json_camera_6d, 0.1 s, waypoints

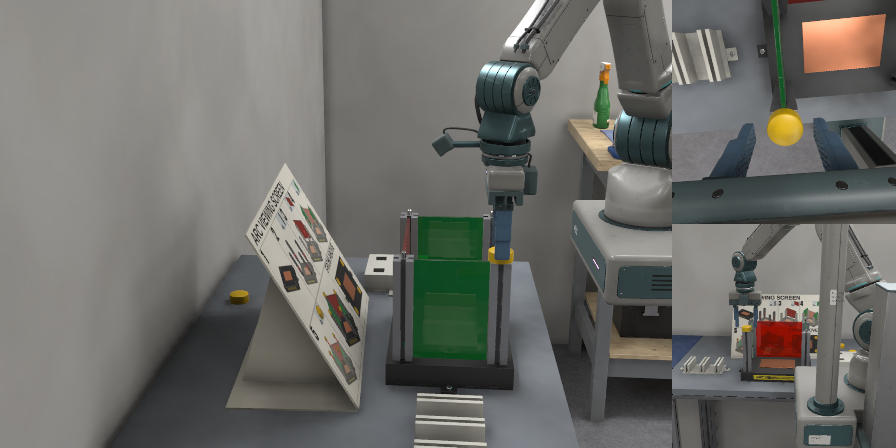R 237 28 1238, 2 95 30, 12 -30 95, 56. Base. Camera 619, -2 -96 -30
{"arm": {"position": [0.237, 0.028, 1.238], "rotation": [-0.992, -0.022, 0.121, 0.122, -0.299, 0.946], "gripper": 0.056}, "base": [0.000, 0.000, 0.000]}

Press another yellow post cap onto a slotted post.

{"arm": {"position": [0.235, 0.003, 1.237], "rotation": [-0.992, -0.019, 0.122, 0.122, -0.296, 0.947], "gripper": 0.056}, "base": [0.001, 0.000, 0.000]}
